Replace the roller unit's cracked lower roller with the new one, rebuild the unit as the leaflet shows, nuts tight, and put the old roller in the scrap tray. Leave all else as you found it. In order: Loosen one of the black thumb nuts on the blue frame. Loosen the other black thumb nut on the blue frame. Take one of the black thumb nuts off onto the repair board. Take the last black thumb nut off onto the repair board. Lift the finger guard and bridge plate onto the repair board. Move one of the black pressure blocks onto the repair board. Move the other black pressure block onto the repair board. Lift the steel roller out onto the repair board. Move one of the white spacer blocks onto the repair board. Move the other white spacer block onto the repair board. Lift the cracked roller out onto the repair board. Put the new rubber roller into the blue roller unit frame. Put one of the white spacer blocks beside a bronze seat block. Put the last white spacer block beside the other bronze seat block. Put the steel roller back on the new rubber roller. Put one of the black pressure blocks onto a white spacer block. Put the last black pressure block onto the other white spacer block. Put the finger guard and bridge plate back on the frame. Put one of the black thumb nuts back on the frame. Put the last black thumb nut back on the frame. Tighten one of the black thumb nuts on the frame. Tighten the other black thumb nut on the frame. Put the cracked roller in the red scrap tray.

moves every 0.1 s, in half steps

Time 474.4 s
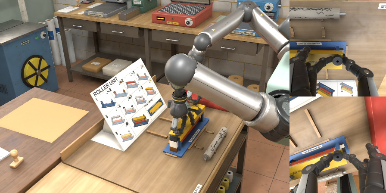C529 R548711607500600500574500567021t500480644i523579645m500518646r477579645e612614638 L524711547500600500443500418021t500520644i523422645m500481646r477418644e521608479

R502500499500606500500 L501500498500606500500
R502502499500606500500e495510503 L500500500500606500500e511484511
R502500499500606500500e497494495 L502500501500608500500
R502500499500606500500 L502500501499606502500e504496509
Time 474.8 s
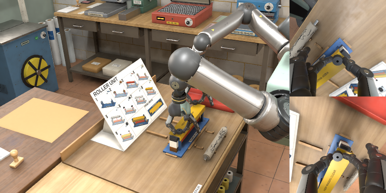C529 R548712607500600500600500494021t500480644i523579645m500518646r477579645e611616639 L524711547500600500402501482021t500520644i523422645m500481646r477418644e524604480

R502502499500606500500e496506501 L502500501499604502500e496508505
R502500499500606500500e497496495 L502500501500606500500
R502500499500604500500 L502500499500606500500e499502504
R502500499500606500500e496508501 L504500499500606500500e495508503
